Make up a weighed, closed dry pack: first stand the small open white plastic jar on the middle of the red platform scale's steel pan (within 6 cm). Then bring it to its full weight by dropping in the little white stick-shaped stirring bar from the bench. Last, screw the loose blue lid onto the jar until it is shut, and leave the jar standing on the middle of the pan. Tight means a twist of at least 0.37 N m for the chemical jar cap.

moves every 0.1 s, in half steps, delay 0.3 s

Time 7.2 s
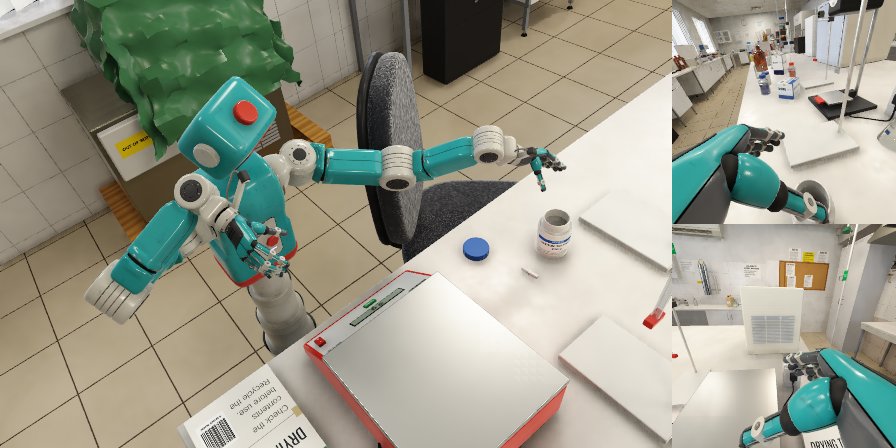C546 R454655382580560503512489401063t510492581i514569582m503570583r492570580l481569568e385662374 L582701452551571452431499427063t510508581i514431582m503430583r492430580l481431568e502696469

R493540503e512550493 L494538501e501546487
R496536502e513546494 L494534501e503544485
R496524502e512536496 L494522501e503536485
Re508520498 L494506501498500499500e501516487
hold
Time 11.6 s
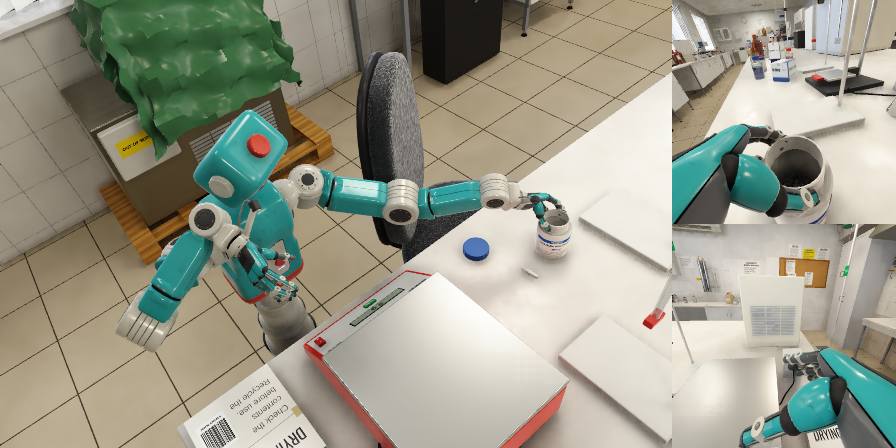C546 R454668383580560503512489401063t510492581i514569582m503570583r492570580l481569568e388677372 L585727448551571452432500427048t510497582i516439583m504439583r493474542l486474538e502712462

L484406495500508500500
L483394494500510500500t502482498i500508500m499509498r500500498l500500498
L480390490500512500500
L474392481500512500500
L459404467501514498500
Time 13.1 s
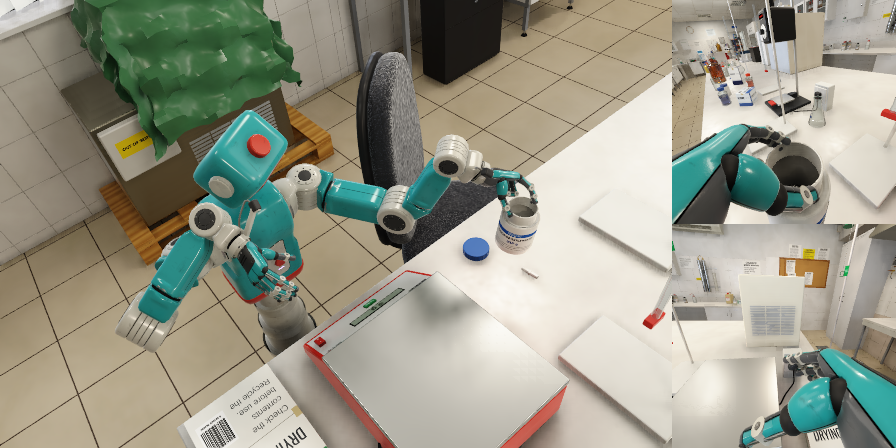C546 R454668383580560503512489401063t510492581i514569582m503570583r492570580l481569568e389677372 L552685417531571437410500456045t511496582i516443583m503439583r494473537l486473534e498707445

L419502427500518500500
L420502428500518500500
L422500426500518500500e472498466
L422498426500520500500e482490476
L422504429499522502500e488490485
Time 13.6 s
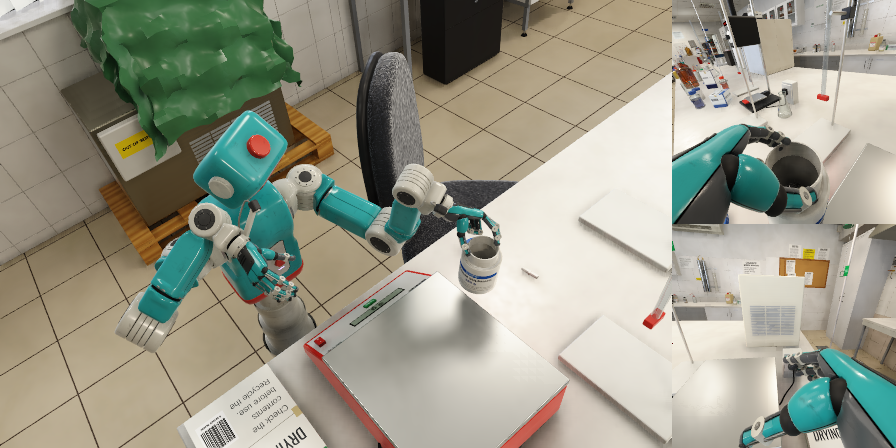C546 R454668383580560503512489401063t510492581i514569582m503570583r492570580l481569568e389677372 L531686396520571433404500472045t509496582i516443583m503439583r494472537l486472533e491709434

L428516435499518502500e490496489
L437528443500510500500e493502493
L457534460500506500500e497508498
L475534477t502484498i498504500m501513498e497512501
L485524490e498512503
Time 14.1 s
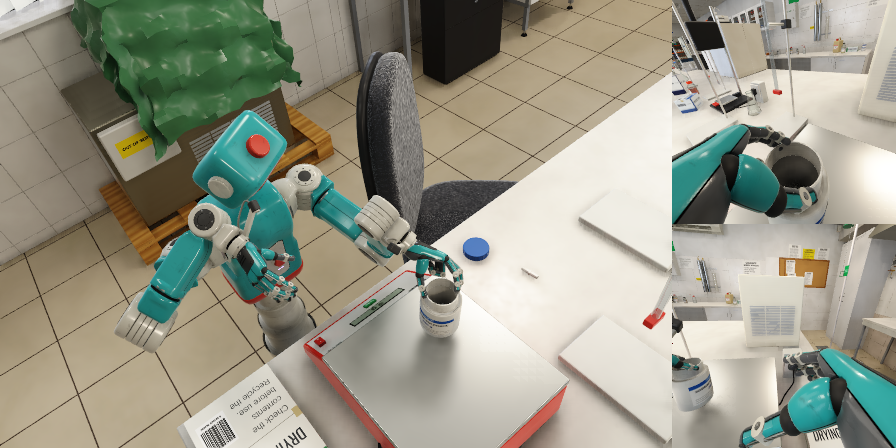C546 R454668382580560503512489401063t510492581i514569582m503570583r492570580l481569568e389677372 L510688377508571430401500488045t509496582i516443583m503439583r494472537l486472533e488708430

L491516496e500510504
hold
Lt499486499i497507500m500514499
hold
hold
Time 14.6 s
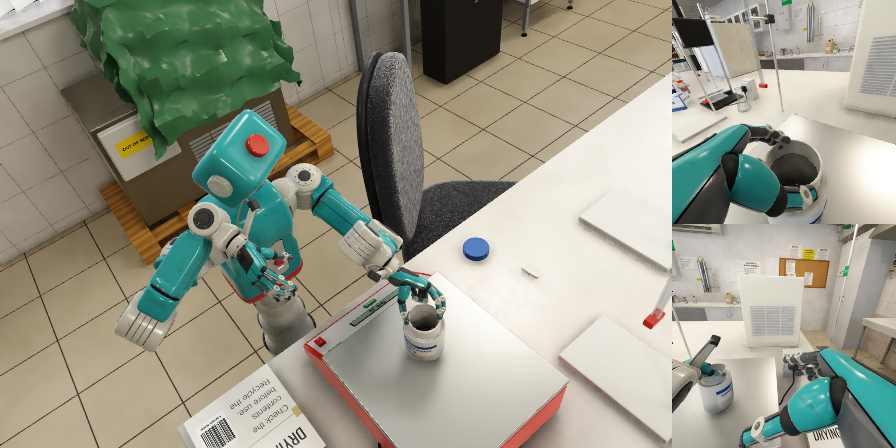C546 R454668383580560503512489401063t510492581i514569582m503570583r492570580l481569568e389677372 L504694372508570429401501490045t511494582i517441583m505437582r494472537l486472533e488710431

hold
hold
hold
L499506497
L498500499
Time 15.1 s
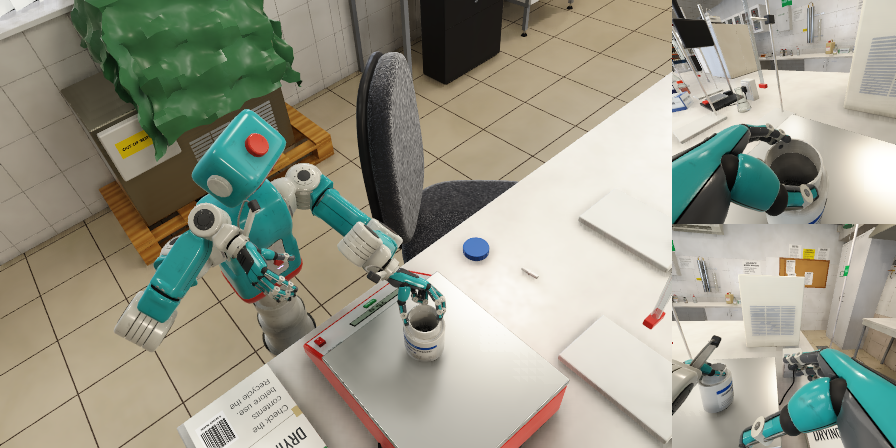C546 R454668383580560503512489401063t510492581i514569582m503570583r492570580l481569568e389678372 L505694372508570429401501490045t511495582i518441583m505438582r494472537l486472533e488710431

L498500499501502503500
hold
hold
L498500503t500489499i498505500m500511499
Lt500496500i499501500m500504500
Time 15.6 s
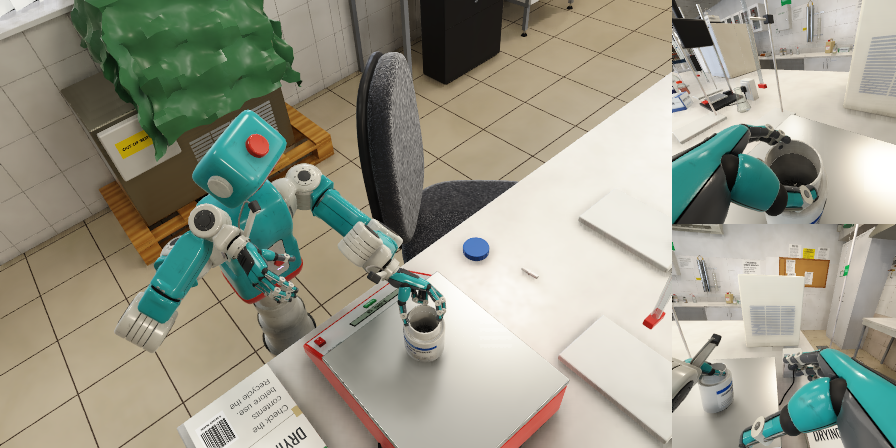C546 R454668382580560503512489401063t510492581i514569582m503570583r492570580l481569568e389677372 L505693371507571430400501490045t510495582i517442583m505438582r494472537l486472533e487709430

L499498502t501501500i500499500m500499500
Lt501503500i500496500m500497500
L498498503t500505500i500494500m500495500
L501494506t500512499i499488499m500493500r500500501l500501502
L514472519500498500500t500510499i498489498m500494500r500501504
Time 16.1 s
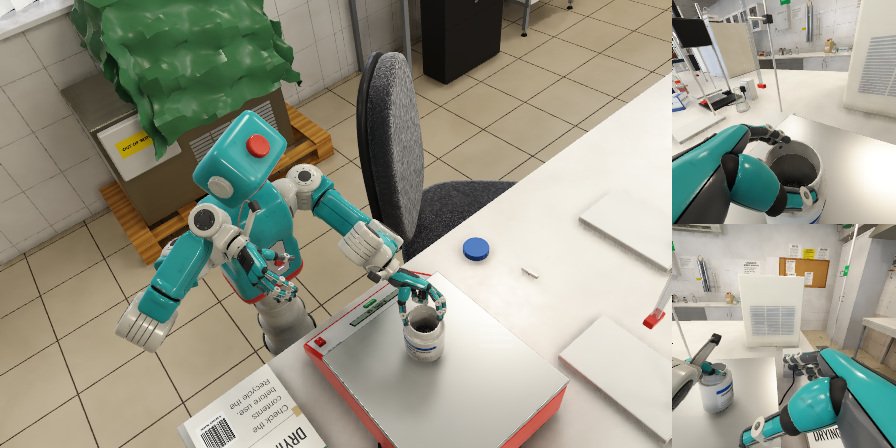C546 R454668382580560503512489401063t510492581i514569582m503570583r492570580l481569568e389677372 L505693371507571430400500491047t510496582i517441583m505436582r494472537l486472533e487709430

L529450533500494500500t500506499i499495499m500498500l500501504
L546446546502492501500i499501500r500501502l500501502
L561458553503490499500r500501503l501501503
L565496551508480495500
L565536547513470494500l500500502
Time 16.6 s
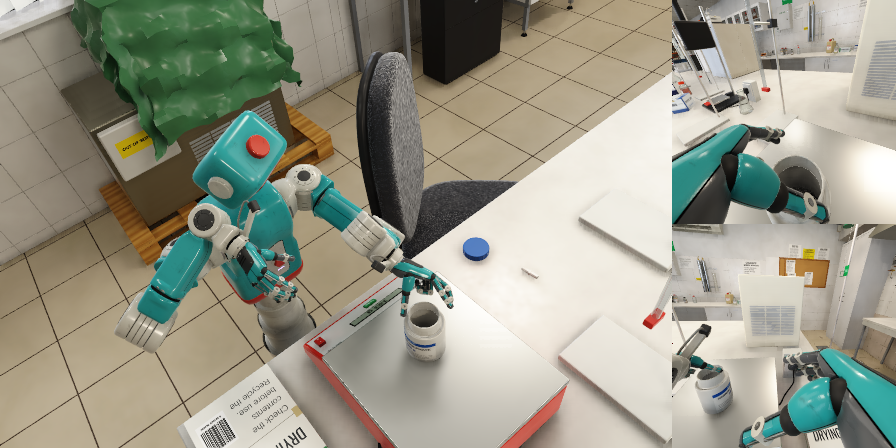C546 R454668382580560503512489401063t510492581i514569582m503570583r492570580l481569568e389677372 L509686375508571430401500488063t510508581i516430582m505429582r494473541l486473536e490703432

L564558541514468493500l500500501
L563564538514468493500
L563566538514470493500e514526530
L564568541514470493500
L561568546514468493500
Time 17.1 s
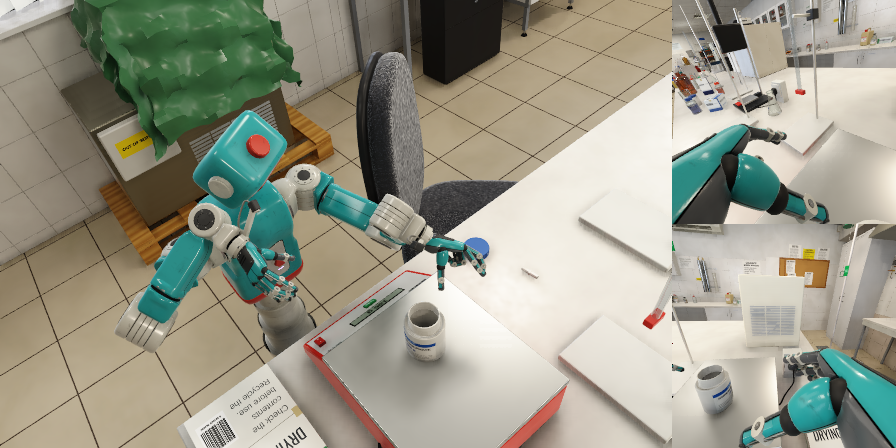C546 R454668382580560503512489401063t510492581i514569582m503570583r492570580l481569568e389677372 L527692388526576441406506466063t510508581i515433583m505429582r494474543l486474539e495707439

L558566551513468494500
L555564559506476499500
L554564563496486502500
L549562572490494505500
L543560577484496506500
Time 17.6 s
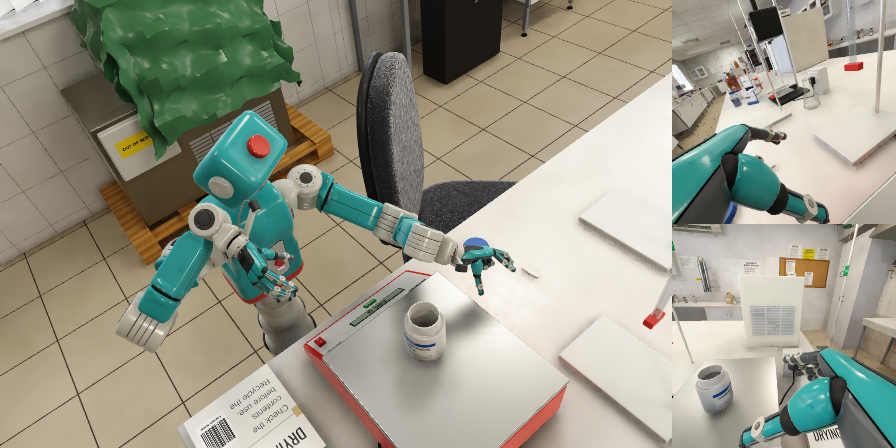C546 R454668383580560503512489401063t510492581i514569582m503570583r492570580l481569568e389677372 L545711400544581461420516443063t510508581i515433583m505429582r494474543l486474539e498715448

L538558581481498507500e503522573
L536558580483498508500e500516571
L536558573488496507500e496510554
L536556563493496503500
L531546548497496501500
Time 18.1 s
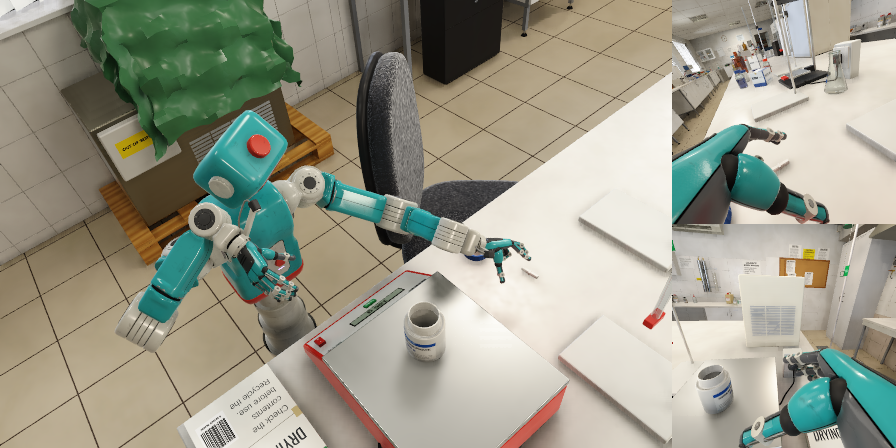C546 R454668383580560503512489401063t510492581i514569582m503570583r492570580l481569568e389677372 L558727420542578453422504438063t510508581i515433583m505429582r494474543l486474539e498722468

L523534534
L511518519
hold
hold
hold
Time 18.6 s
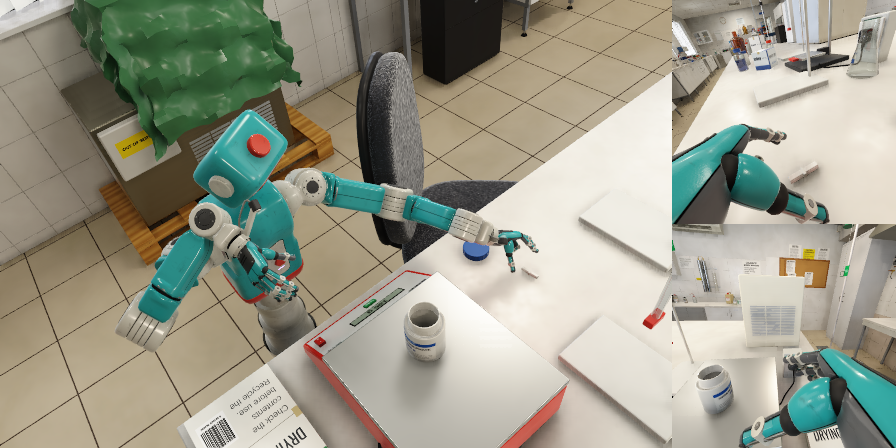C546 R454668383580560503512489401063t510492581i514569582m503570583r492570580l481569568e388677372 L567740433541577451424500435063t510508581i515433583m505429582r494474543l486474539e497723474

L497498501
hold
Lm499505501
Li498498499m499519497
Li496498499m499535484
Li496498499m500535470
L494498501500498500500i497497499m500521474
